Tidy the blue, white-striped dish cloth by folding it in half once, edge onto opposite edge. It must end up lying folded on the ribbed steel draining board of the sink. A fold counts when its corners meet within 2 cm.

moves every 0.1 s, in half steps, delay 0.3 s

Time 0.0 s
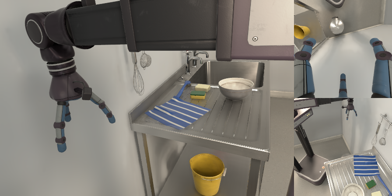C525 R447566359500600500404500473142t500418647i571541647m429541647e468504346

hold
R509500511500506500500t500506500i495497500m505497500
R524500530500516500500t500512500i490494500m510494500
R544500558500532500500t500511500i490494500m510494500
R559500581500544500500t500509499i491495499m509495499
R570500596500554500500t500506500i491495500m509495500
R575500602500556500500t500505500i490495500m510495500
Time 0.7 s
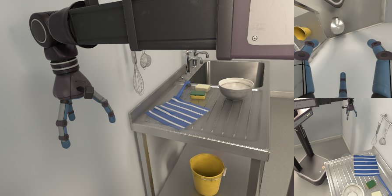C525 R449566362500600500402500478130t500427647i563536647m437536647e469504348

R578500603500556500500t500506500i490494500m510494500
R578500603500556500500t500507500i496498500m504498500
R575500602502558499500t500508500i496498500m504498500
R575500602502558499500t500508500i497498500m503498500
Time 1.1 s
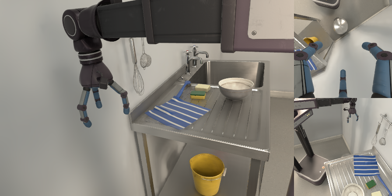C525 R462566381500600499401500513104t500437647i550529647m450529647e481504365

R575500602502556499500t500501501i492495500m508495500
R575500602500556500500t500513499i476486496m524486496
R575500602500556500500t500501500i501500500m499500500
R575500602500556500500t500501499i507504500m493504500
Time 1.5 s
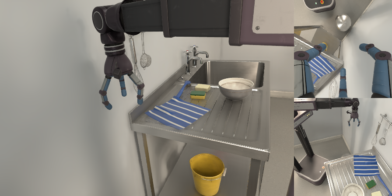C525 R473566397500600500410500543093t500445647i547527647m454527647e489504377

R575500602502556499500t500496500
R576500604502556499500
R576500604501556497500
R575500602499556498500
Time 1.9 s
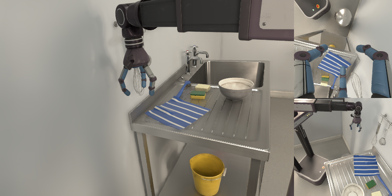C525 R486566415499600499429500571085t500448647i543525647m457525647e500504393

R575500602500558500500
R575500602500558500500
R577500601502556499500
R577500601502556499500
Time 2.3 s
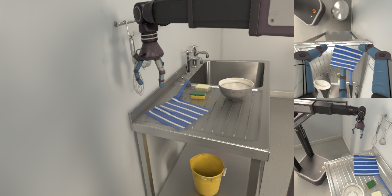C525 R501566435500600499461501592090t500447647i546526646m454526646e513504414

R577500601502556499500
R576500604500556500500
R576500604500556500500
R575500602500556500500
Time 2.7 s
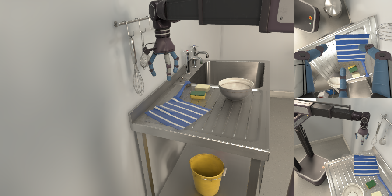C525 R512566451500600500491500600090t500447647i546526646m454526646e521504426

R568500593502552499500
R556500576502544499500
R538500552502528499500
R522500527500514500500
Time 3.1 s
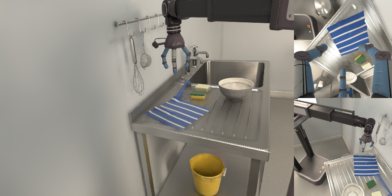C525 R525566469500600500525501597090t500447647i546526646m454526646e532504444

R507500508
hold
hold
hold
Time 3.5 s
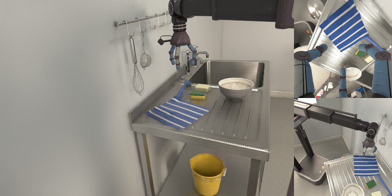C525 R532566478500600500540500591090t500447647i546526646m454526646e539504454

R500502500
R500510500e498510501
R500522500e498522501
R500534500e498534501
R500546500e498544501
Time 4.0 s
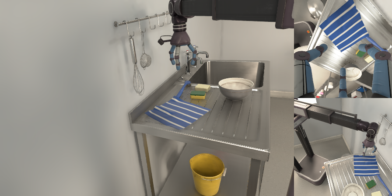C525 R532566478500600500540500591090t500447647i546526646m454526646e539504454

R500556500e498552501
R500566500e498556501
R500568500e498556501
R500570500e498556501
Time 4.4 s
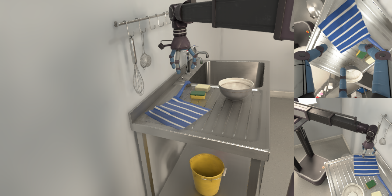C525 R532572478500600500540500591090t500447647i546526646m454526646e539509454

R500568500e498556501
R500570500e498556501
R500570500e498556501
R500568500e500556500
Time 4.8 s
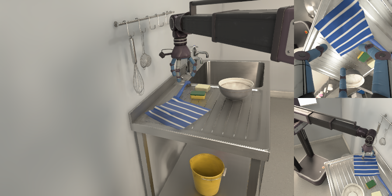C525 R532583478500600500540500591090t500447647i546526646m454526646e539522454

R500568500e500556500
R500568500e500556500
R500568500e500556500
R500570500e500556500
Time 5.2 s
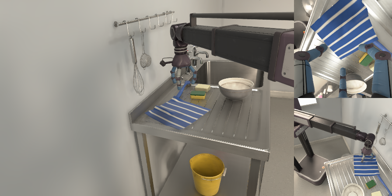C525 R532592478500600500540500591090t500447647i546526646m454526646e539529454

R500568500e498556501
R500568500e498556501
R501568502e498556501
R501568502e500556500
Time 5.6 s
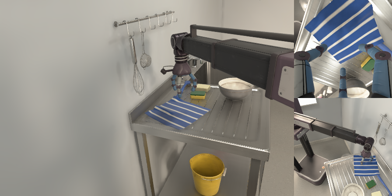C525 R532602478500600500540500591090t500447647i546526646m454526646e539539454

R500568500e500556500
R500568500e500556500
R500564500e500556500
R500556500e500556500
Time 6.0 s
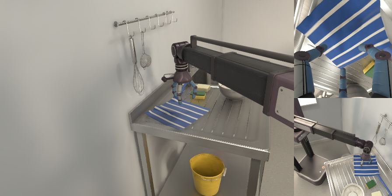C525 R532612478500600500540500591090t500447647i546526646m454526646e539549454

R500544500e500544500
R500528500e500528500
hold
hold
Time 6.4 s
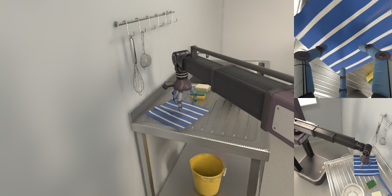C525 R532623478500600500540500591090t500447647i546526646m454526646e539561454

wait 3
R500502500
R500504500
R500506500
R500506500
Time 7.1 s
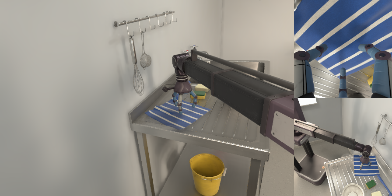C525 R532624478500600500540500591090t500447647i546526646m454526646e539563454

R500508500
R500508500
R500510500
R500510500
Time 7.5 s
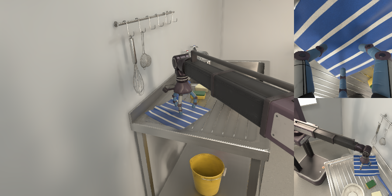C525 R532625478500600500540500591090t500447647i546526646m454526646e539564454

R500512500
R500512500
R500512500
R500512500
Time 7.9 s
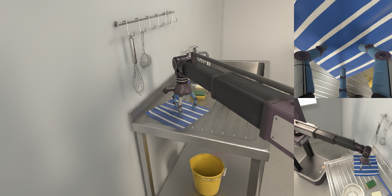C525 R532627478500600500540500591090t500447647i546526646m454526646e539565454

R500512500
R500512500
R500512500
R500500500e500498500
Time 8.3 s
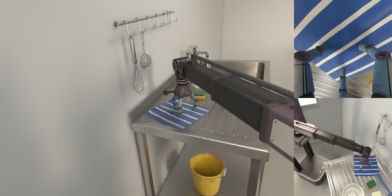C525 R532629478500600500540500591090t500447647i546526646m454526646e539567454

R499498503i499499501
Rm499498502
Rt500499500
Ri500500501
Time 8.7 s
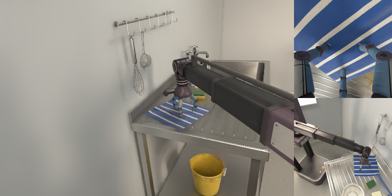C525 R532630478500600500540500591090t500448646i547527646m455527645e538569454

Rm500500501
R506500499498498501500
R518500495498494501500t500501500
R534502488498490501500
R554502481500486500500
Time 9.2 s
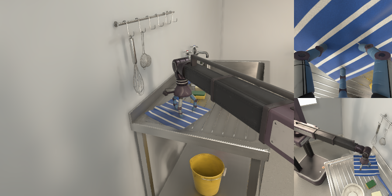C525 R532629478500600500540500591090t500446647i546526647m454526647e538568454

R565502477500482500500m498501500
R571500476498480501500
R573500475498478501500m497501500
R573500475498478501500i498499500
